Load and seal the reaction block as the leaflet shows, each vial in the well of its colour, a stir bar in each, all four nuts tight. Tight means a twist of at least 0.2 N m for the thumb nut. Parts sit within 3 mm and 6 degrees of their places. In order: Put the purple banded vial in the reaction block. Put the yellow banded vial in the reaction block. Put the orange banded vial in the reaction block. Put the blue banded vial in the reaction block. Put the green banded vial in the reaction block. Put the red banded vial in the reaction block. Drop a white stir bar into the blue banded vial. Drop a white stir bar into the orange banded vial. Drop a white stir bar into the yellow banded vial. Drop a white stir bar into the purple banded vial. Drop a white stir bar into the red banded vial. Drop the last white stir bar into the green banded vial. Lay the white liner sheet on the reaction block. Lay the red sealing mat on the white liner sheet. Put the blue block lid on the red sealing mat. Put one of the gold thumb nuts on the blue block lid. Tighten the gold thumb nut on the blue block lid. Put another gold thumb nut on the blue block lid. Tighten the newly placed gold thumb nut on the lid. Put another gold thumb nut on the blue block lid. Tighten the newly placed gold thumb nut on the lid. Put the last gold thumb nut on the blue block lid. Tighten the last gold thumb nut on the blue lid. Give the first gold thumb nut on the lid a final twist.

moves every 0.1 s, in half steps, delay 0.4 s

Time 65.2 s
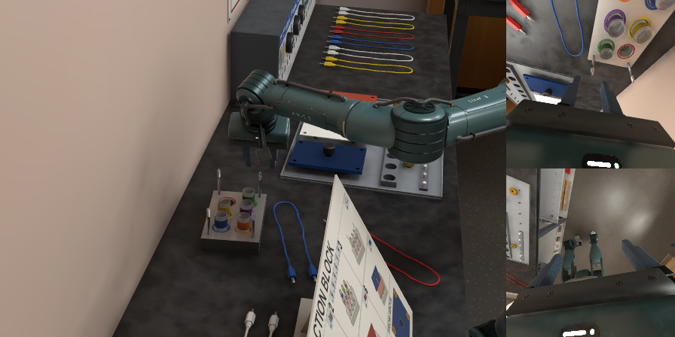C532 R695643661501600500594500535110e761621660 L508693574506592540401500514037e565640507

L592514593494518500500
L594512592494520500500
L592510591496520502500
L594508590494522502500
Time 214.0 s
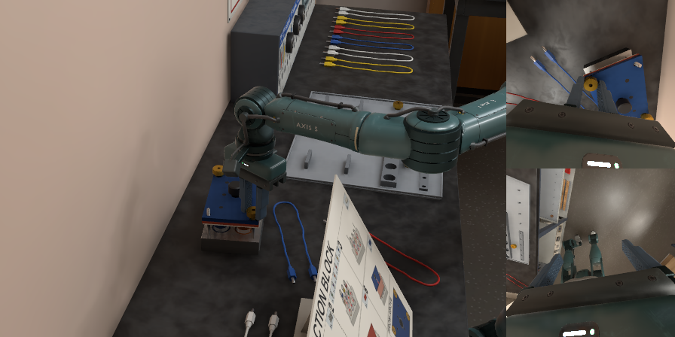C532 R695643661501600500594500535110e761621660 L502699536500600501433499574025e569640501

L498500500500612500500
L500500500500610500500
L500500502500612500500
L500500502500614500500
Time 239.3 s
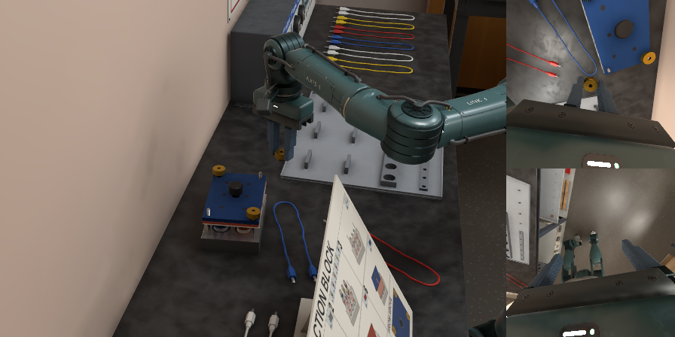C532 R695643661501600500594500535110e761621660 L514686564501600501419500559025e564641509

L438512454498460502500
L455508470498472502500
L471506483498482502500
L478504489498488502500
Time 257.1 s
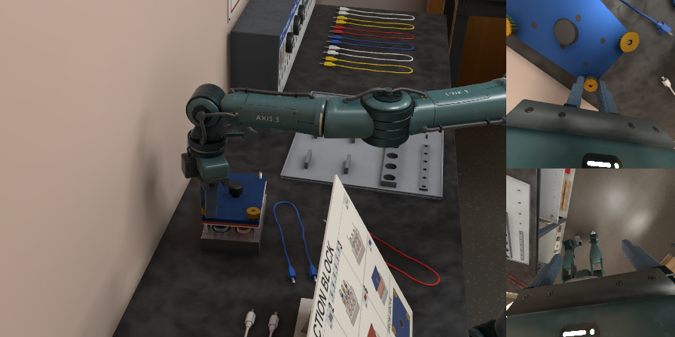C532 R695643661501600500594500535110e761621660 L482700538500600502531501405025e556644527

L500500500500388500500
L500498500502386500500
L500498500502388500500
L500500500500388500500
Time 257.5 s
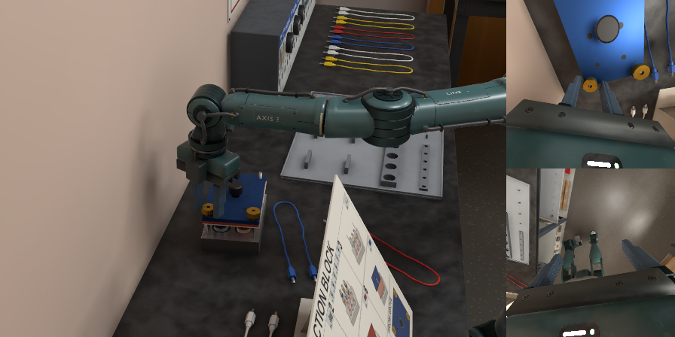C532 R695643661501600500594500535110e761621660 L482700538500600501587501451035e556643527

L500500500500388500500
L500500500500388500500
L500500500500388500500
L500500500500390500500
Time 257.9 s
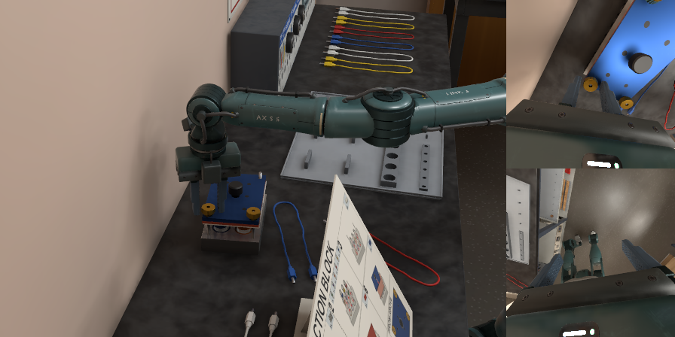C532 R695643661501600500594500535110e761621660 L482700538500600501595500532035e556644527

L500500500500390500500
L502500500500390500500
L500500500502388500500
L500500500500388500500
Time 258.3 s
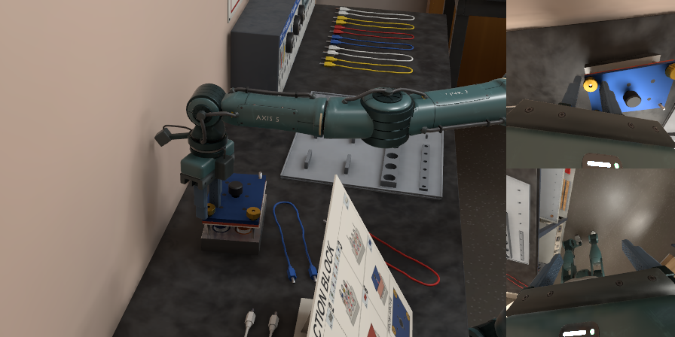C532 R695643661501600500594500535110e761621660 L482700538500600501539499592035e556644527

L500500500500388500500
L500500500500388500500
L500500500500388500500
L500502500500390500500
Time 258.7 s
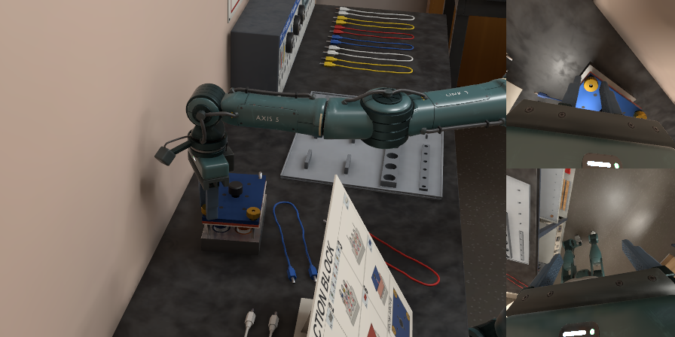C532 R695643661501600500594500535110e761621660 L482700538501600501458499591035e556644528

L500500500500390500500e502492494
L500500500500388502500
L500498500500396502500
L500500500500434500500
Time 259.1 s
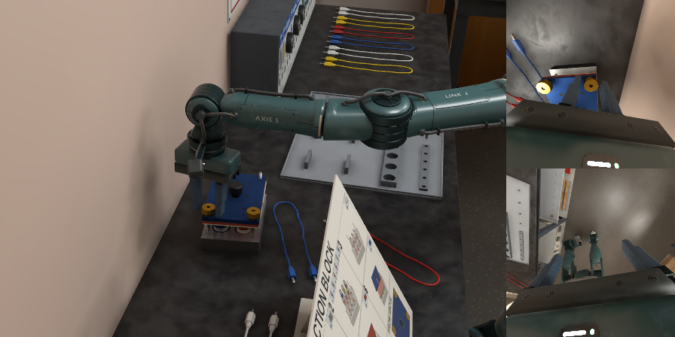C532 R695643661501600500594500535110e761621660 L482700538501600501405501530035e556645528

hold
hold
hold
L500500500500546500477
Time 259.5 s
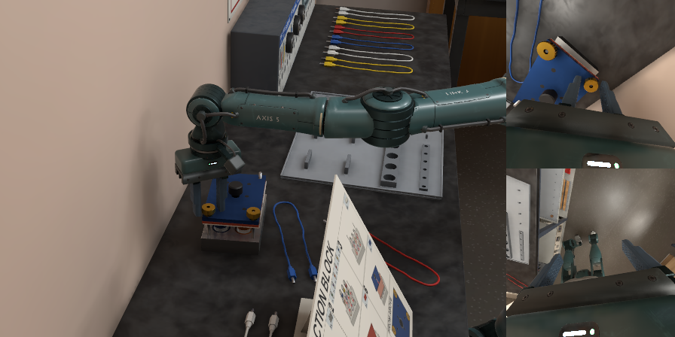C532 R695643661501600500594500535110e761621660 L482700538501600501411501455035e556644527

L500500500500592500500
L500502500500610500500
L500502500500612500500
L500502500500610500500
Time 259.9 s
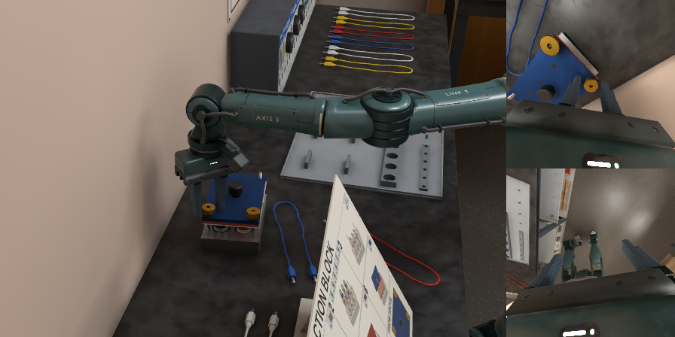C532 R695643661501600500594500535110e761621660 L482700538501600501411501455035e556644528

L502502500500612498500
L502502500500612498500
L502500500498610500500
L502500500498610500500
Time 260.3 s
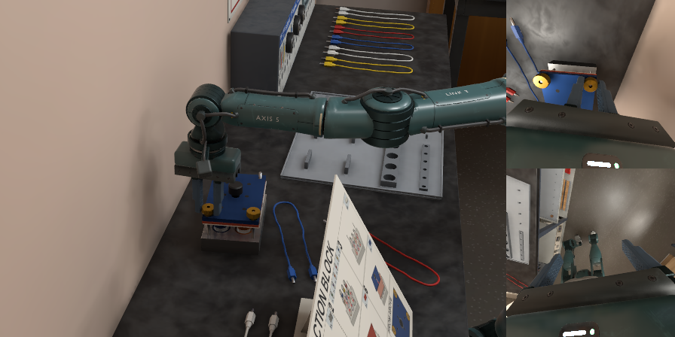C532 R695643661501600500594500535110e761621660 L482700538500600501406500534024e556644527

L502502500500612500500
L502500500500612498500
L502500500498612498500
L502500500498612500500
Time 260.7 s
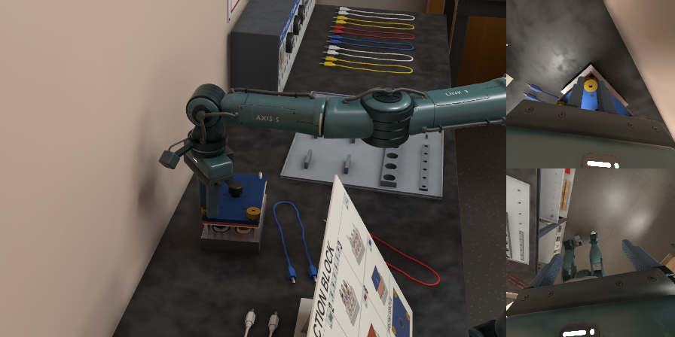C532 R695643661501600500594500535110e761621660 L482700538500600501461499592023e556644527

L502500500500612500500
L502502500500612500500
L500502500498610500500
L500502500498610500500
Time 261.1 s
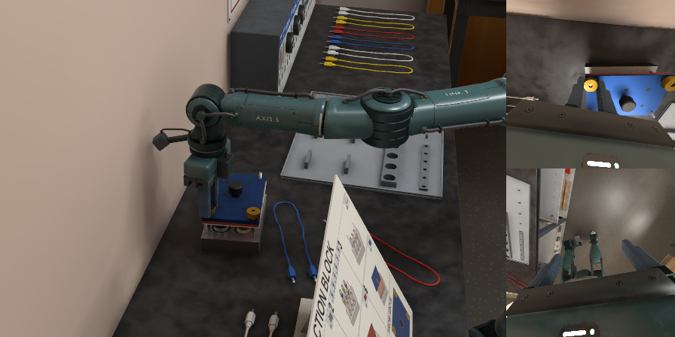C532 R695643661501600500594500535110e761621660 L482700538500600501543499590023e556644527

L500500500500612500500
L502500500500612500500
L502500500498612500500
L502502500498612500500
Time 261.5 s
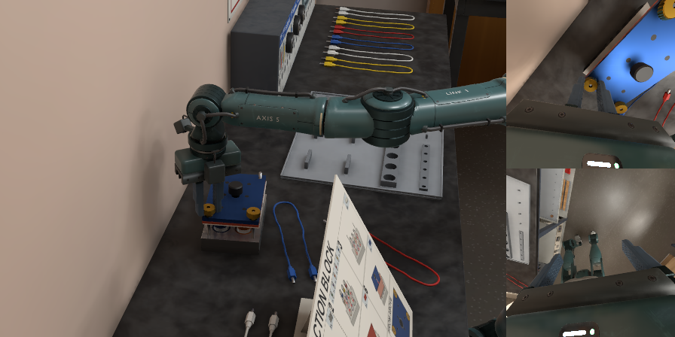C532 R695643661501600500594500535110e761621660 L482700538500600501595500530023e556643527

L500500500500612500500
L500500500500612498500
L500500500500598500515
L502500500500522500512
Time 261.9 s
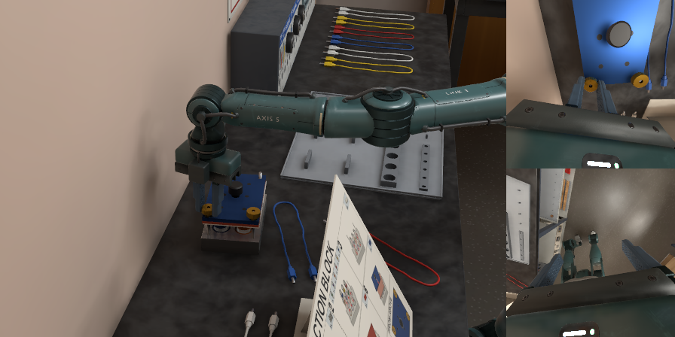C532 R695643661501600500594500535110e761621660 L482700538500600501586501449023e556643526

L502500500500444500500
L500500500500406500500
L500500500500400500500
L500500500500398500500
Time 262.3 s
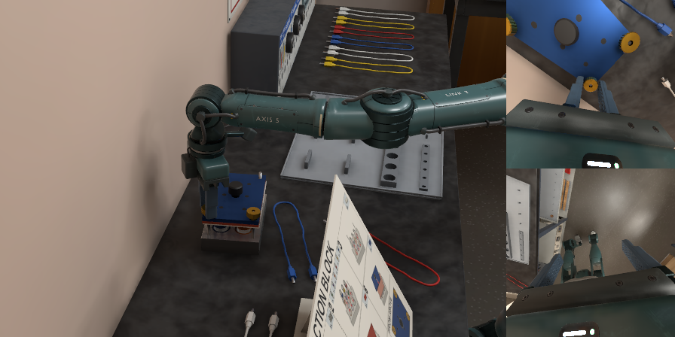C532 R695643661501600500594500535110e761621660 L482700538500600502531501405032e556644527

L500500498500398500500
L500500500500398500500
L500500500500398500500
L500500502500398500500
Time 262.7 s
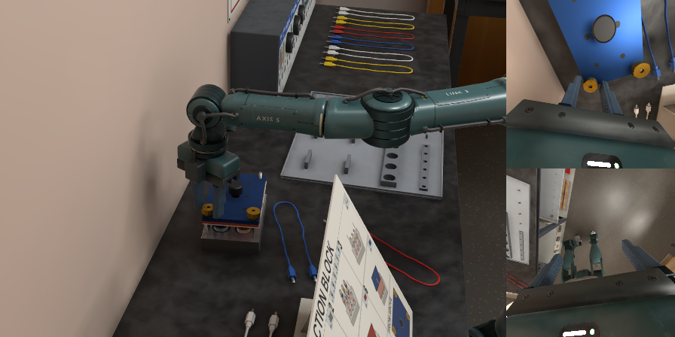C532 R695643661501600500594500535110e761621660 L482700538500600501584501445035e556644527

L500500500500414500477
L500500500500482500500
L500500500500558500500
L500500500500596500500
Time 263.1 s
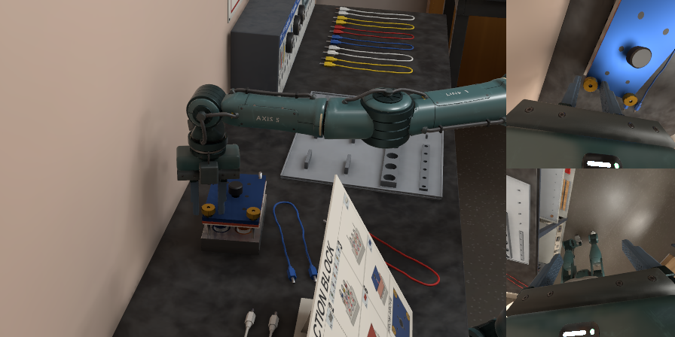C532 R695643661501600500594500535110e761621660 L482700538500600501598500518035e556644527

L500500500500602500500
L500500500500602500500
L502500500500602500500
L502500500500600500500
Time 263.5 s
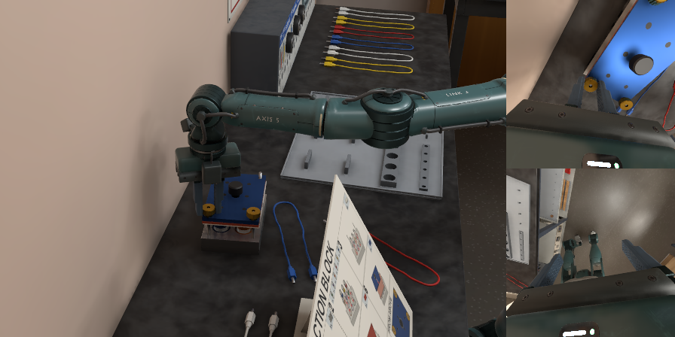C532 R695643661501600500594500535110e761621660 L482700538500600501599500515024e556644527

L502500500500602500500
L500500500500602500500
L500500500500588498514
L502500500500518500512
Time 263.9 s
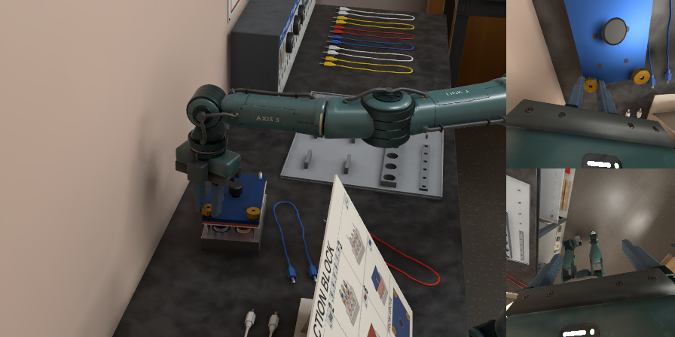C532 R695643661501600500594500535110e761621660 L482700538500600501582501443023e556644527

L500500500500448500500
L500500498498434500500
L500500502500450500500
L500500500500462500500
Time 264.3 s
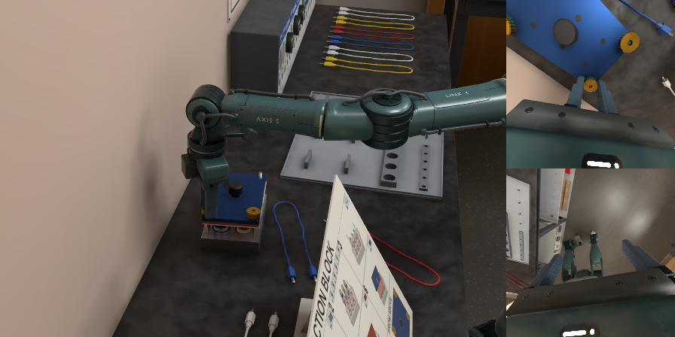C532 R695643661501600500594500535110e761621660 L482700538501600502531502405029e556645528

L502500500500466500500
L500500500500468500500
L500500500500464500500
L500500502502440500500
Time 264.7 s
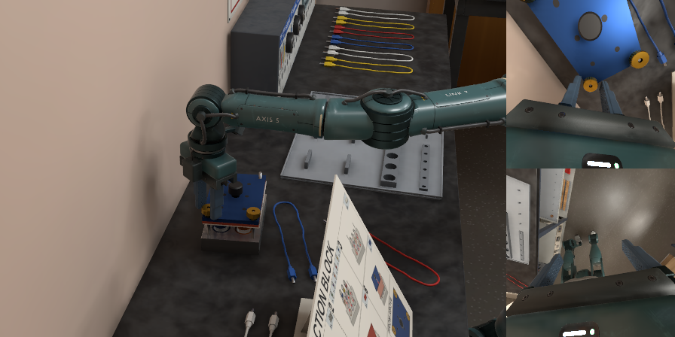C532 R695643661501600500594500535110e761621660 L482700538500600501567501426035e556644527

L500500500500414500500
L500500500500400500500
L500500500500400500500
L500500500500400500500
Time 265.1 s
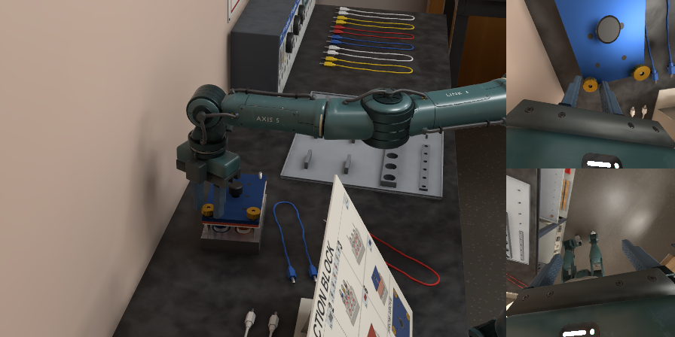C532 R695643661501600500594500535110e761621660 L482700538500600501585500448035e556644527

L500500500500406500500
L500500500500440500500
L500500500500478500500
hold
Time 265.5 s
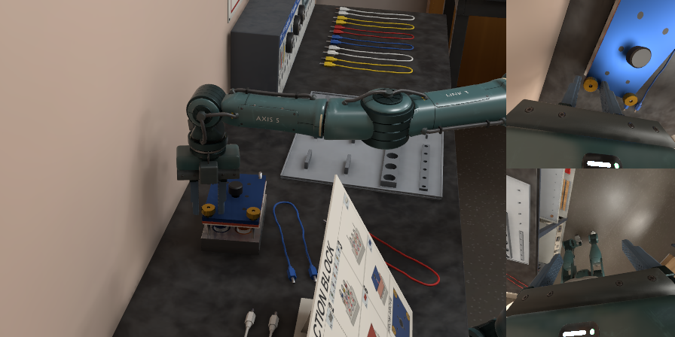C532 R695643661501600500594500535110e761621660 L482700538500600501598500518035e556644527

hold
L500500500500544500477
L500500500500586500500
L500500500500602500500
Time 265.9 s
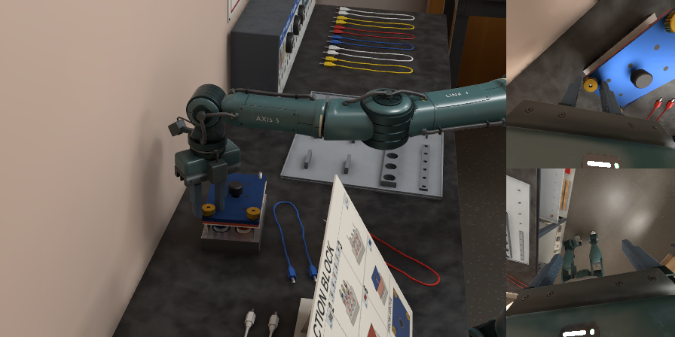C532 R695643661501600500594500535110e761621660 L482700538500600501585499552035e556645527

L502500500500600500500
L502500500500602500500
L500500500500466500500
hold
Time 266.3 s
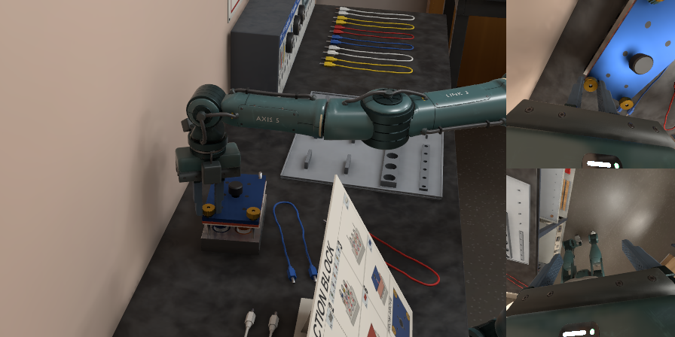C532 R695643661501600500594500535110e761621660 L482700538500600501599500514025e556645527

hold
hold
hold
L500500500500516498500
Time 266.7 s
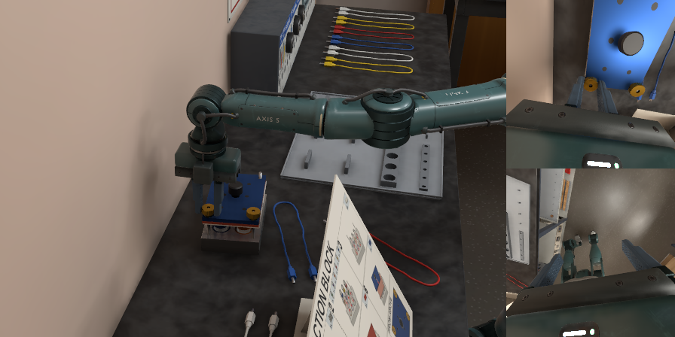C532 R695643661501600500594500535110e761621660 L482700538500600501600500492024e556644527

L500500500500534498500
L500500502500542500500
L500500500500540500500
L500498500500526500500
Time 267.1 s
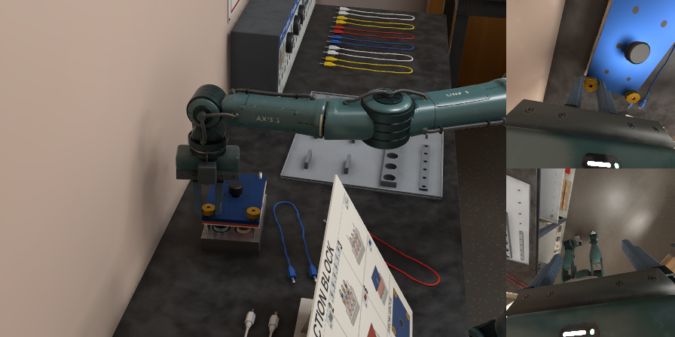C532 R695643661501600500594500535110e761621660 L482700538500600501600500499024e556644527

hold
hold
L500498500500522500500
L500498500500540500500
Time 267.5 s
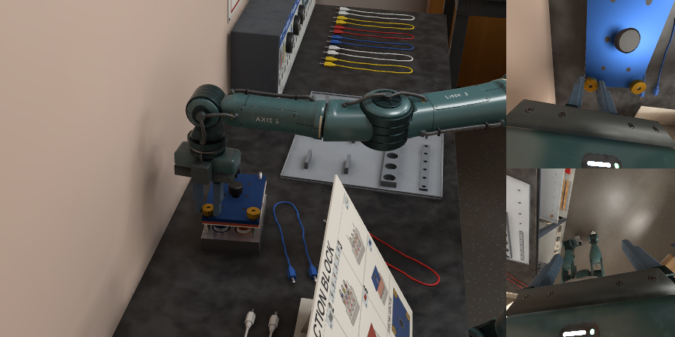C532 R695643661501600500594500535110e761621660 L482700538501600501596500472023e556645528

L500498500500530500500
L500498500500512500500
hold
hold
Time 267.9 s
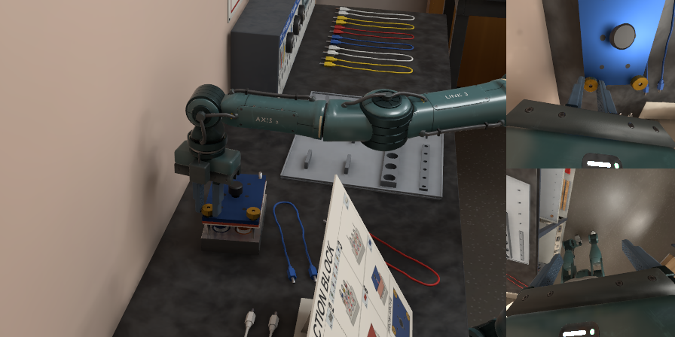C532 R695643661501600500594500535110e761621660 L482700538501600501592500460023e556645528

L500498500500502500515
L500498500500502500511
L502500500
L502502500500500500500
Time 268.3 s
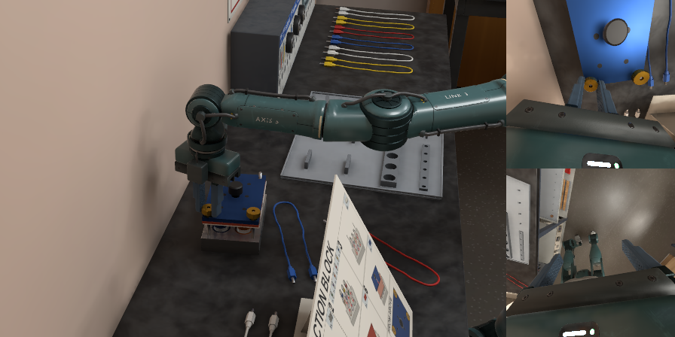C532 R695643661501600500594500535110e761621660 L482700538501600501588500453023e556646528

hold
hold
hold
hold
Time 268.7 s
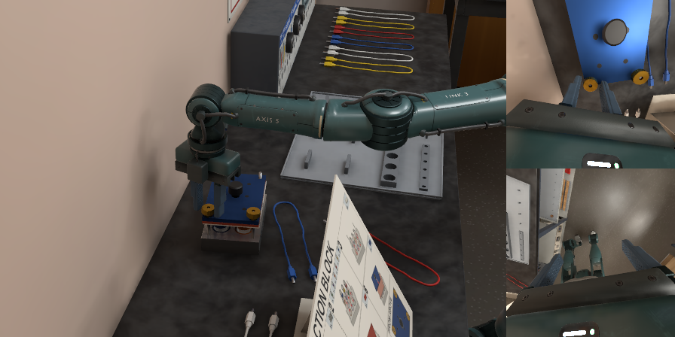C532 R695643661501600500594500535110e761621660 L482700538501600501588500452034e556645528

hold
L500502502
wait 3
L500490500
L500478500
